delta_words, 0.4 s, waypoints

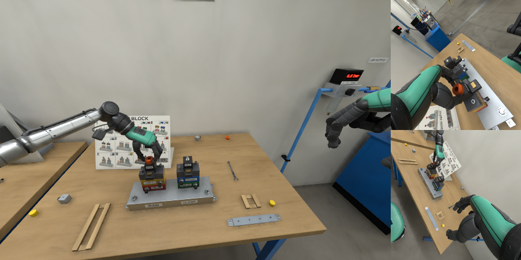R 298 156 191, 1 100 -1, -60 1 80, 54, tips 15 13 124, 24 81 125, 6 81 125, -10 40 66, -21 39 60. L -180 378 402, 1 100 -1, -100 1 -4, 28, tips 14 -26 124, 24 -68 125, 6 -68 125, -10 -41 57, -22 -41 51. Base. Camera 600, 0 52 85, 100 -1 0

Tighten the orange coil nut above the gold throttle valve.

R near 1 open 1t500500500r500500499l500500500 L near 1 ccw 46 open 17t501509499i499492500m500491500r500502503l501501505 B500500500
